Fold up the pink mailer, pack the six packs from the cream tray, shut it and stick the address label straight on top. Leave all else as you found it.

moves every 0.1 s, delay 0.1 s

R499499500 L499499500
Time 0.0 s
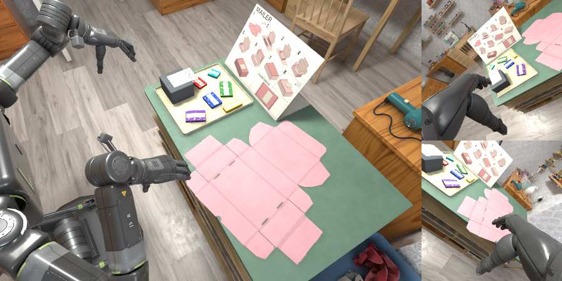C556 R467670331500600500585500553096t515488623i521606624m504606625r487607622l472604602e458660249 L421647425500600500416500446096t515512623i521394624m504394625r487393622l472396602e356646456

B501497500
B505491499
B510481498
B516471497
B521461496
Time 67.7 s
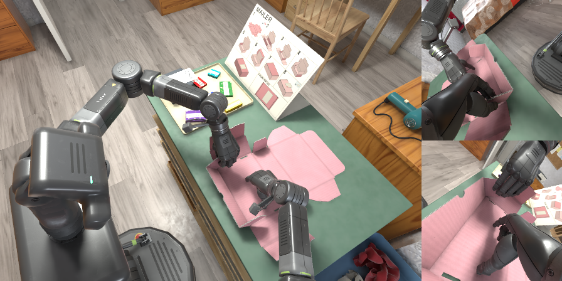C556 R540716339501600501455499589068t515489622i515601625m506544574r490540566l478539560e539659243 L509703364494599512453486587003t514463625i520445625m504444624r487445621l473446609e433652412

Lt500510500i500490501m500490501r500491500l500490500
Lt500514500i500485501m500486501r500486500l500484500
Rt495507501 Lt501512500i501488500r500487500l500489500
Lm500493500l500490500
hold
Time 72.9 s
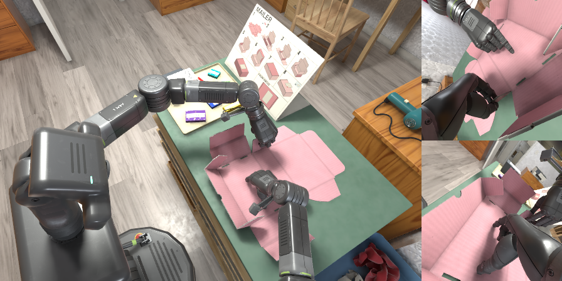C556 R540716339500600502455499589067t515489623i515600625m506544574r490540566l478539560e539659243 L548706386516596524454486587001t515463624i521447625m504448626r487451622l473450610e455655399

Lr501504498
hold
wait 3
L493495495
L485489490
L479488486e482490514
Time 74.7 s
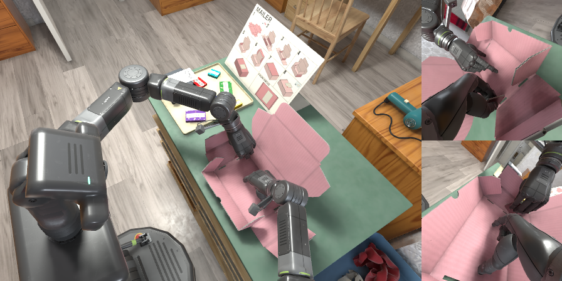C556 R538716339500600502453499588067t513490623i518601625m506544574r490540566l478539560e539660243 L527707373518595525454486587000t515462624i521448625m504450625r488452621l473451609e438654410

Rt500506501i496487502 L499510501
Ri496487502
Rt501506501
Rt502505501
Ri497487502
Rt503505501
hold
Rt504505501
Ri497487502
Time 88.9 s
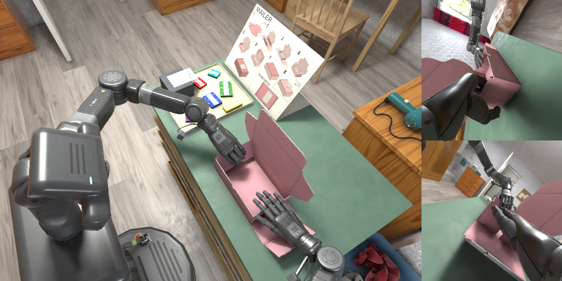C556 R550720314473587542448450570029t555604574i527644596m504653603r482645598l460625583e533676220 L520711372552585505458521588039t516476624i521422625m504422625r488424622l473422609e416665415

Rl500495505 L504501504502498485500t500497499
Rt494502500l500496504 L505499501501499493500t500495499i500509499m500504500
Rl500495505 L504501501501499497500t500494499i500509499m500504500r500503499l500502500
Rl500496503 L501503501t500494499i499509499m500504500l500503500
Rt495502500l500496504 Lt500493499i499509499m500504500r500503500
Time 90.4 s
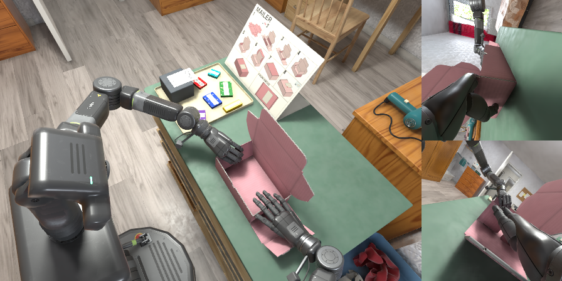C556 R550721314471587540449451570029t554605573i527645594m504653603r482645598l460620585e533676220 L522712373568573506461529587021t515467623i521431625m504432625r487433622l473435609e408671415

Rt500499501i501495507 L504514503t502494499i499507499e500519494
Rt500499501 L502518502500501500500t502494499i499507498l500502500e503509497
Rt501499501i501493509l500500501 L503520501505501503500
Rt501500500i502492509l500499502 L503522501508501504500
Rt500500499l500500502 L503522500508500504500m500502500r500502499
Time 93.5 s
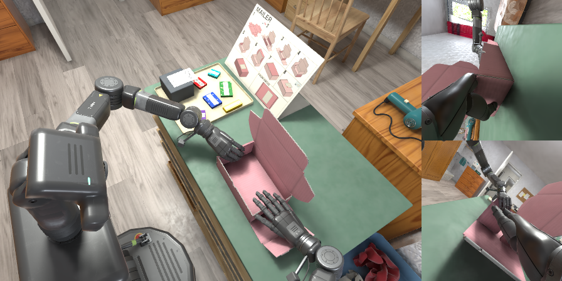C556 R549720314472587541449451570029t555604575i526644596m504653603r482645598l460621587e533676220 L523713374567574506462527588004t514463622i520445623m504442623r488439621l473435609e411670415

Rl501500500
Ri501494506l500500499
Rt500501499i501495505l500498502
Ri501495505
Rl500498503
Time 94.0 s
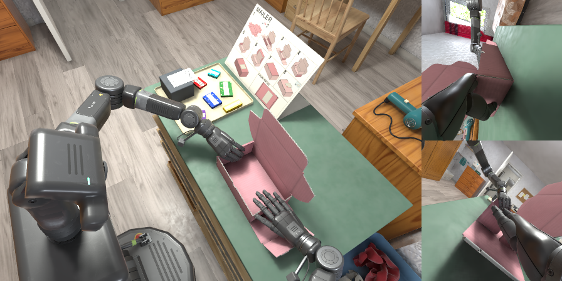C556 R550720314473587541448451570028t555604575i526641599m504653603r482645598l460624583e533676220 L523713374566575507462525589004t513462622i518445623m504442624r488439621l472436609e412670415

Rt501500499l500498502 L500519499t506469484i502513494m501506497l501502500
Ri502497503l500498502 L500521499t505474488i502510496m501504498r500502500
Rt500500499 L500522499t505479492i502508498m500503499
Ri502498502l500497503 Lt504482493i500506498m500502499l500502500
Rl500498501 Lt504484494i500505498m500502499
Rt499501500l500497502 Lt503485495i500504498m500501499
Rl500498501 Lt503487496i500504499m500501500
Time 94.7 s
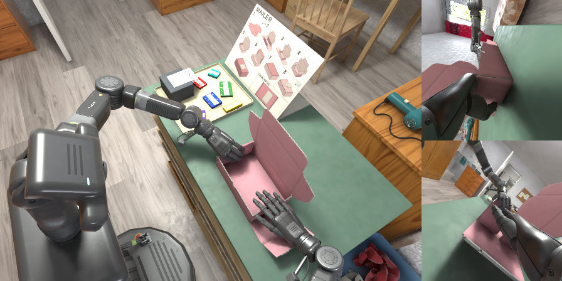C556 R550720314474587541448451570028t556604574i527641599m504653603r482645598l460624584e533676220 L523713374566575507462526589005t513463622i521444623m504441624r487439621l472435610e412670415

Ri501499501l500497502 L500522499i500503499
Rl500498500 Lt503488496r500502500
Rt501499500i501499501l500498501
Ri501500501l500499499 Lt503490497i500502499m500500499
Rt500499501i501498503l500499499 L500523499t503492498i500501500m500500499
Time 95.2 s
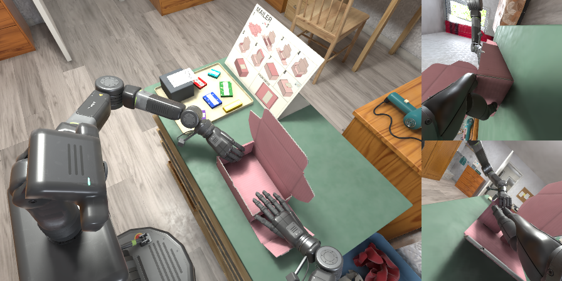C556 R549721314473587540449451571029t556604574i527644595m504653603r482645598l460623584e533677220 L523713374566575507461526589006t513463623i521444623m504441624r487439622l472435610e412670415

Rt499500501 Lt503493498m500499500
Li500501500m500500501
Ri502495507l500500501 Lt503494499
Ri502494507l500501501
Rl500500502 Li499500500
Ri501491510
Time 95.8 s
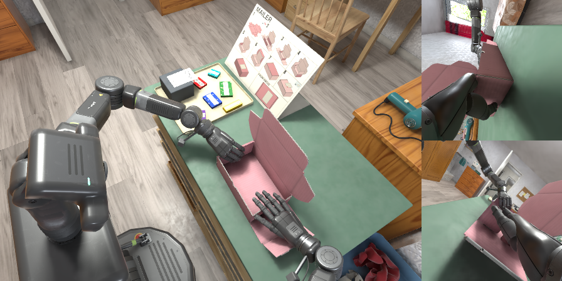C556 R549720314472587540449451571030t556604575i527646593m504653603r482645598l460623584e533676220 L523713374565575507461526589007t513464623i521443624m504440625r487439622l472435610e412670415

Ri501493508l500499502 Lt503494498
Ri501493508 Lt503495499
Lt503496499i501500500m500499500
Li501499500
Rl501499502 Lt503497499
Rl501498503
hold
Rl500498503
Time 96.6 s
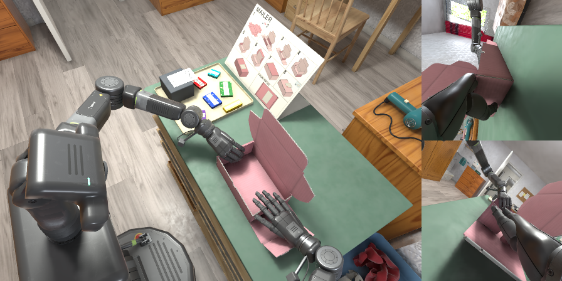C556 R549720314472587540449451571029t556604575i527643597m504653603r482645598l460624584e533676220 L523713374565575506462526589009t513465623i521442624m504440625r487439622l472435610e412670415

Rt499501499i502495506l500498503
Lt502497500
Rl500496505 Li500499500
Rl500495505
Ri501495505l500495505 L500523500505500499500t503492498i500502500m500501500
Ri501496505 L499523501507500500500t503487496i499505499m500502499r500503499
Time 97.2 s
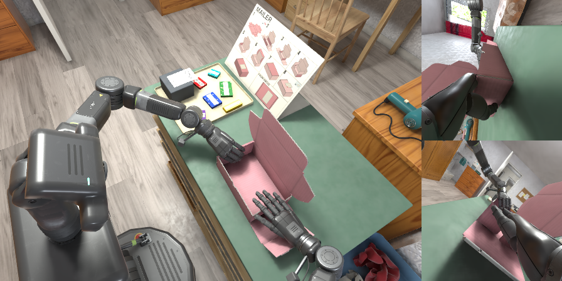C556 R549720314473587541449451570029t556604574i527643598m504653603r482645598l460624584e533676220 L523713374565575506462526589010t513465623i521442624m504440625r487439622l472435610e412670415

Rl500500501 L499522502508500500500t503487495
L499522502509500501500t503486495i500505498m500503499
Ri501493508l499500500 L499522502r501503499
Ri501492509l500499500 L499522502506500499500t503488496
Rl500498502 Ll500502500
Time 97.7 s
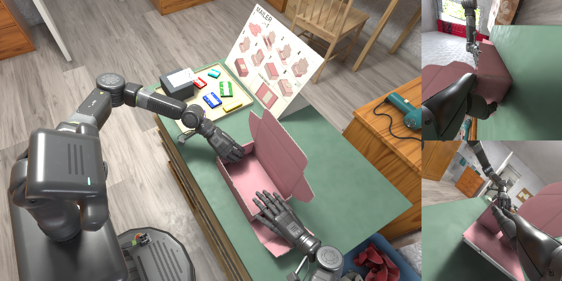C556 R549719314472587541449451570030t556604574i527645596m504653603r482645598l460624585e533676220 L523714375563577510462519590005t514462623i521443624m504441624r487439622l472436609e413667415

Ri500494506
Rt498501500l500498502 Lr500502499
Ri500496504l499499501 Ll501502499
hold
Rt500500499i501498502l500498501
Rt498501500i501498501l500498501 L499524502t502490497i499504499l500501500
Rt499500500i501499501l500498500 L499525502t502491497r500501500
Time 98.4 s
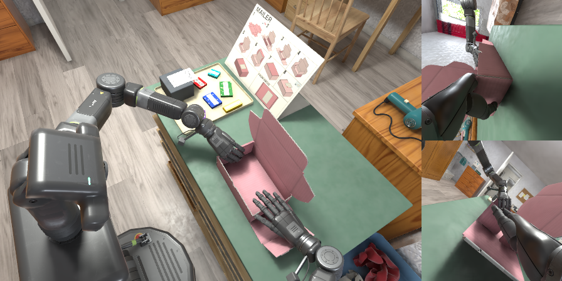C556 R549720314473587541448451570027t556604574i527641599m504653603r482645598l460624585e533676220 L523713375563577510462519591005t514462623i521443624m504441624r487439621l472437609e413667415

Ri501499501l500498501 L499527502t502492498m500501500
Ri501500500l500499500 L499528502t502493498i500503499
Rt499500501i501497504l500498500
Rt498500501i501497503l500499500
Ri501497504 Lt502493498
Rt499500501
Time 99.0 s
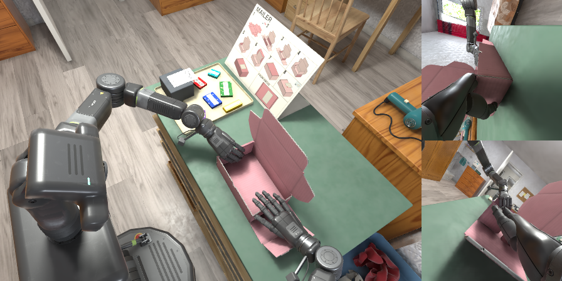C556 R549721314472587540449451571029t555604574i527644595m504653603r482645598l460621584e533677220 L523714374563577510462519590006t513463623i521443624m504441625r487439622l472437609e413668415

Rt498500501i501496505 Lt502494498
Rt499500501i501496505l500500501
Ri501495506 Li500502499
L501523503504500498500t502495499i500502500
Ri501495506l500499502 L504516503504501498500i500501500
R500506500i501495506 L505509503503501497500t502496499
R500502500t500499501i501495507 L505502503501501495500
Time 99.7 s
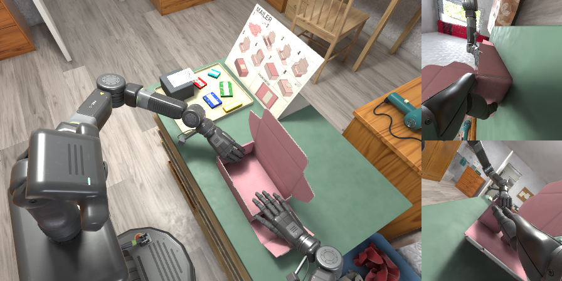C556 R549721314472587540449451571029t555604574i527645595m504653603r482645598l460623584e533677220 L523714374562578509463519591007t513463623i521443625m504441624r487440622l472437609e414668415

R500499500i501495507l500498502 L504500503500500495500t501496499m501500500
R500496500i500494507l500498502 L502500502
R499497499t499501500i499495506l501498502
Rl501499502 Lt499495499m499500500
Ri499499501
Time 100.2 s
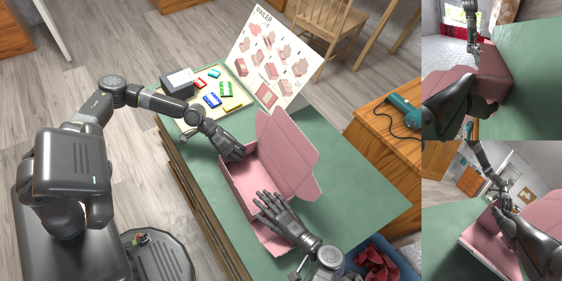C556 R550719314472588539449452571029t556603575i528641600m504653603r482645598l460621586e533675219 L525713375565576508464521591007t516464624i521443625m505441625r487440622l473437609e413669415

Rt499501499i499498502
Rt500501499i499498501l500501499 Lm500501500
Ri499500500l500502498 L499502500500500499500
Rt501500499 Lt498495499
Rl499502498
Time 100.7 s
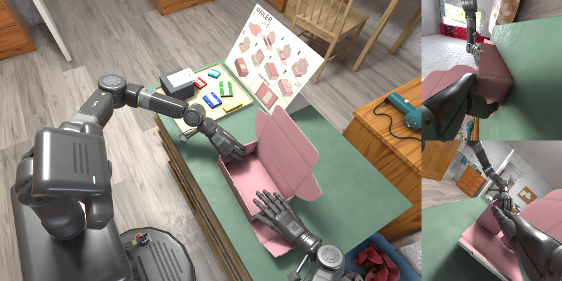C556 R549719314473588539448453571027t556604575i527640601m504653603r482645598l461622586e533675219 L525713375565576508464521591007t516464624i521443625m504441625r487439622l473437609e413669415

R499500500t500501499i500501498 Lt498494498i500502500m500502500
R499498500t499501499i500502497 Lt498493497m500502499r500502499
R499497500i500501498l500501499 L500502500i500503499m500503499
R500497500i500501498l500499501 L502506501500501499500t498492498e503503498
Ri500501499 L504510502500503499500e505507497
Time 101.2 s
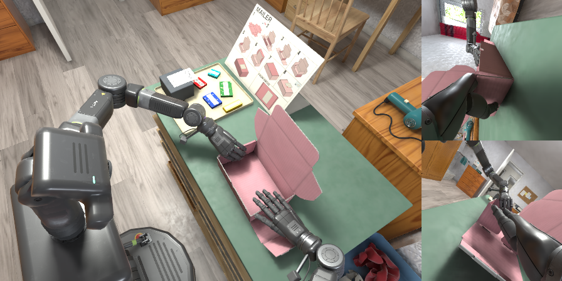C556 R549718314473588538448453572028t556604574i526642598m504653603r482645598l460624584e533675219 L525713375565576508464521591006t515464624i521443625m504442625r487440621l473437609e413669415

Rt499500501 L504514502r501501500
Rt500499501 L502518501
L501521501t501492498i500503500
R500501501 L501523501r500501500
hold
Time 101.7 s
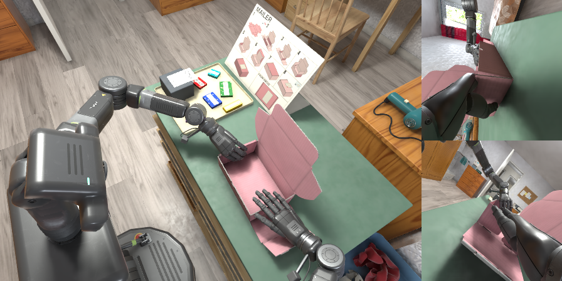C556 R549717313473588538448453572029t555604574i526644596m504653603r482645598l460623585e533674219 L526714376565576507465522591006t514464624i521443625m504442625r488440622l472437609e415670414

hold
Ri501500501 L501522501502501498500
hold
Ri501499501
Ri500497503
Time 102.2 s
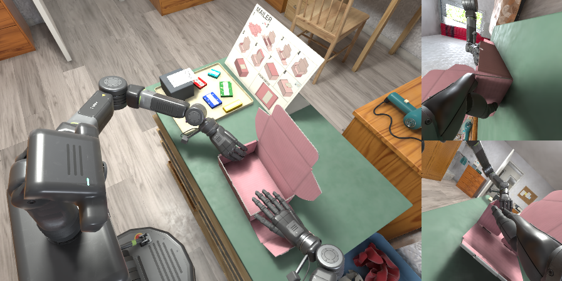C556 R549717313473588538448453572030t555604574i527645596m504653603r482645598l460623585e533675219 L526714375564576507465522591006t513464624i521444625m504442625r488440622l472437609e415670414

hold
Ri500500499
R502500502
R503501503i500502498
R504501503i500501499
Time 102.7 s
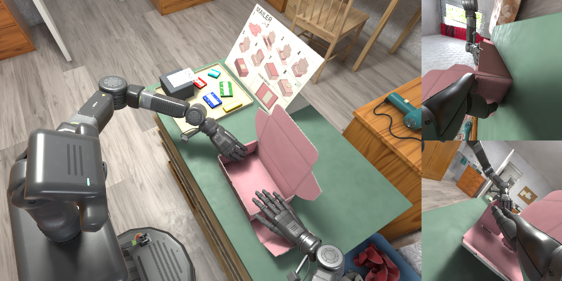C556 R549717313473588538448453572029t555604574i527642597m504653603r482645598l460623585e533675219 L526714375564576507465522591006t513464624i521444625m504442625r488440622l472437609e415670414

hold
hold
hold
R502484499 L502507503498502496500t502495499i500502499m500501500
R504469495499501500500 L503494505496502496500t500499500i500501500r500501500l500501500
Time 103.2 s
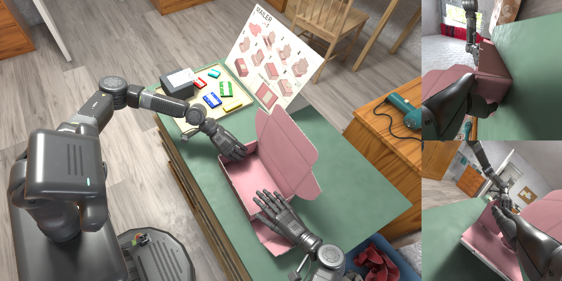C556 R549717314473588538448453572029t556604574i527643597m504653603r482645598l460623585e534675220 L526714375564576506465522591006t513464624i521444625m504442625r488440622l472437609e415670414

R510462485497504498500 L505491502497501505500t500501500i500499500m500499500r500499500l500499500
R512466475495506497500e499475475 L504491495501500517500t500501500i500499500m500499500r500498500l500498500
R514469466494508496500e496474472 L501493489504500525500t500501500i500497500m500497500r500497500l500497500e535469499
R516472463493509496500e494476472 L501496490505499527500t500502500i500497500m500497500r500497500l500497500e540470495
R517474464493510496500 L502497492504499527500t500507500i500493500m500493500r500494500l500494500e542475490
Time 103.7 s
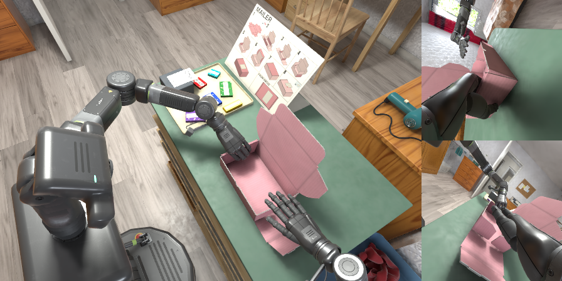C556 R555702305479591534453460578029t556604574i527643597m504653603r482645598l460623585e533665210 L527712375547588504462516591010t513466625i521441626m504440625r488438622l472435609e423664414

R517477467493509497500 L502500493504498528500t501512500i500488500m500488500r500490500l500489500
R511485479495506498500 L502499493504499529500t502515500i500484500m500484500r500489500l500485500
R503494491498502499500 L502500493504499527500t501517500i500482500m500483500r500487500l500483500
L501499495503499517500t501518500i500482500m500483500r500485500l500487499
L500500498t500518500i500483500m500483500r500483500l500489497
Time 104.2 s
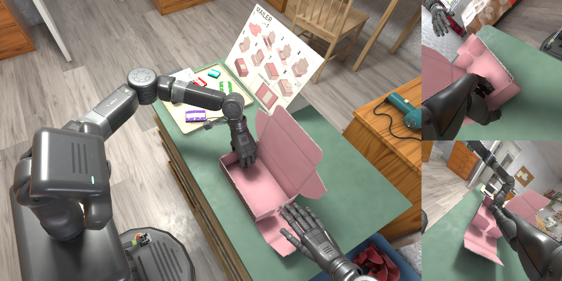C556 R562693291487595528461469587029t556604574i527643597m504653603r482645598l460623585e530657200 L526712371497599512459488590050t515485625i521420626m504419625r488422622l472414610e444654407

L498507500t500518500i500483500m500482500r500479500l500487495
L498514500t500517498i500483499m500482500r500482499l500487495
L498512500t501512498r500489499
Li500494499m500489500r500493499l500495497
L499509500m500487500
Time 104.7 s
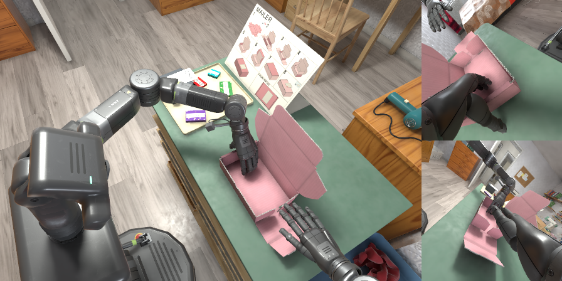C556 R562692291488595528461469587029t556604574i527643597m504653603r482645598l460623585e530657200 L526713371496599512459487590096t515511623i521395624m504403625r488396621l473399604e447655405

Lm500485500r500498500l499497498
Lm499483500
Lm499482499
Lm499480498
R499499499 Lm498479498
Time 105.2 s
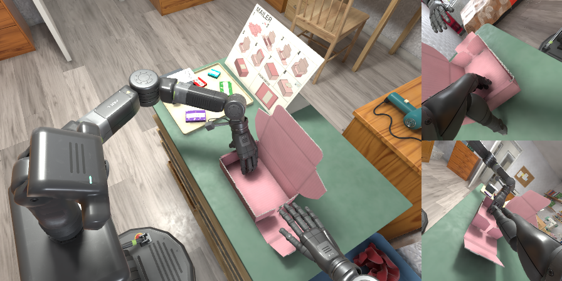C556 R562693291487595528461469587029t556604574i527643597m504653603r482645598l460623585e530657201 L526713371496599511458488590096t515512623i521396625m505402625r487393621l473399604e446655405

Lm498478497
R499498499 Lm498480497
L498509498
hold
Lm499491499
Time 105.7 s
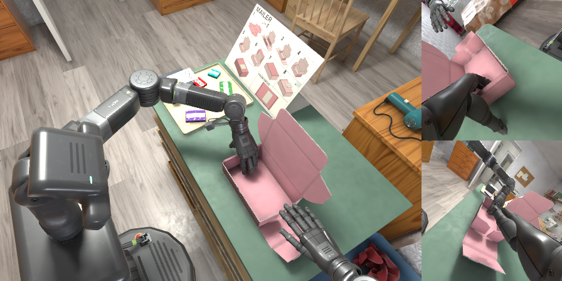C556 R561693291487595528461469587029t556604574i527643597m504653603r482645598l460623585e530657200 L526714371496599510458489590096t515512623i521396625m504385624r487393621l473399604e446655405

Lm499499501
Lm500508503
R499499500t502499501i499499502 Lm500511504
Rt517484510i498492510m500495505r500498502l501500501 Lm500514504
Rt522456528i496482518m500481515r501491509l502497504 Lm501516505
Rt503427543i496473521m500471519r503482515l505494507 Li500497499m501518505
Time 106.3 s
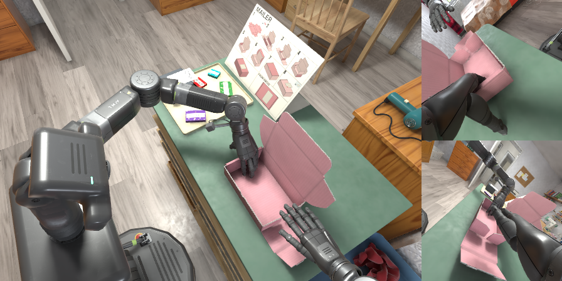C556 R562693291487595528461469587031t561600577i526642599m504652604r482645598l460623585e530657200 L527714370496599510459489590096t515512623i521396625m503378622r487393621l473399604e447656405

Rt461411541i496474517m500462516r504471519l508489512 Lm501521505
Rt445430524i498481510m500472509l509488511 Li500495498m501523505
Rt453457505m500484503r502483508l506491508 Lm501525505
Rt477479497r501490503 Li500499500m501525505
Rt489490497l502495504 Li500499500m501524504
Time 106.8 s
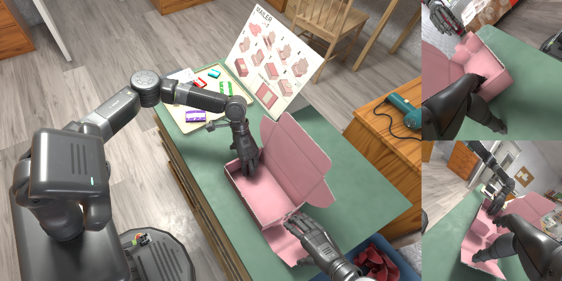C556 R562693290487595528461469587094t526498626i521607624m504608626r487613620l470609599e530657200 L527714370497599510459489590096t515512623i521394624m503385623r487393621l473399604e447656405

R502502499500499500500t495504500i500495501m500495500r500492501l502493504 Li500501500m501523503
R509508495500498500500t498513501i500490501m500489500r500489500l502490506 Li500501500
R515514492500497500500t500514501i500486501m500488500r500487500l501491505 Lm501516502
R517516491500497500500t500511500i500487500m500488500r500488500l500495503 Lm501512502
R516517493500497500500t500509500i500488500m500488500r500487500l500493503 Lm501510503
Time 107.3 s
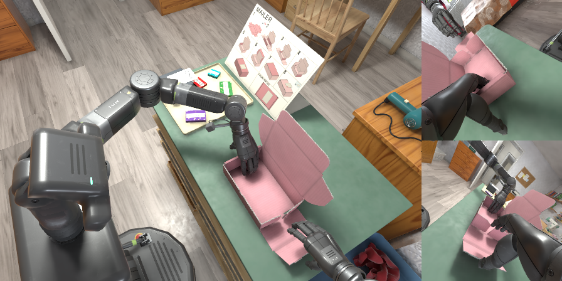C556 R565696289487595528459469586080t515501625i521595625m504597625r487597621l472598606e531659202 L527714370497599510459489590096t516512623i521398625m504400625r487393621l473398604e447655405

R512519496500497500500t500504500i500495500m500490500r500495500l500490503 Lm501508503
R506524500499498500500t500504500i500496500m500495500r500495500l500493502 Lm500507503
R499527505m500501500l500495501 Lm500506502
R496525507t500507500i500496500m500501500 Lm500505502
R497513505t500501500i500499500m500499500 Lm500504502
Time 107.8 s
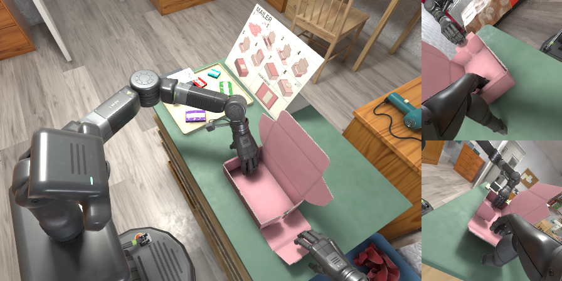C556 R570707287485595527455469584059t515510625i521584625m504585625r487585622l472587609e532664207 L527713370497599510459489590096t516512623i521398625m505399626r487393621l473398604e447655405

Rt500503500i500497500m500497500 Lm500503501
Rt500497500i500501500m500498500 Lm500502501
Rt500503500i500495500m500496500r500495500l500496500 Lm500501501
Ri500495500m500495500 Lm500500501
Rm500495500r500495500
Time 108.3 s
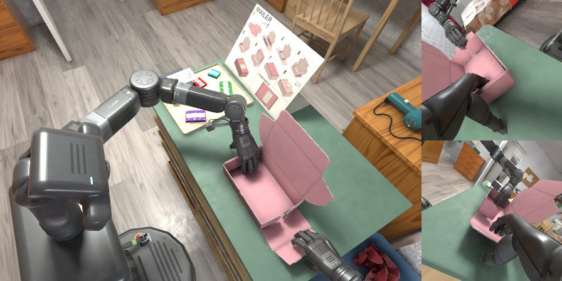C556 R569711288485595527455469584055t515512625i521581625m504583626r487583622l472585610e532665208 L527713370497599510458489590096t516512623i521398625m504398626r487393621l473398603e446655405

Rt500504500i500495500m500495500r500495500l500497499 Lm499499501
Rt500504500i500495500m500495500r500495500l500497500 Lm499498501
Rt500504500i500495500m500495500r500495500l500496500
Rt500504500i500495500m500495500r500495500l500495500 Lm499497501
Rt500505500i500495500m500495500r500495500
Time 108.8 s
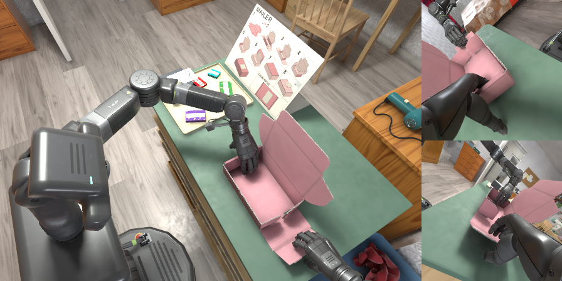C556 R569711288485595527455469584040t515518625i521572625m504574626r487575622l472579609e532665208 L527713370497599510458489590096t515512623i521398625m504397625r487393621l473398603e446655405

Rt500505500i500495500m500495500r500495500l500496500 Lm499496501
Rt500505500i500495500m500495500r500495500l500495500
Rt499505500i500495500m500495500r500495500l500495500 Lm499495501
Rt499506500i500495500m500495500r500495500l501495500 Lm499494501
Rt500506500i500494500m500494500r500495500l501495500
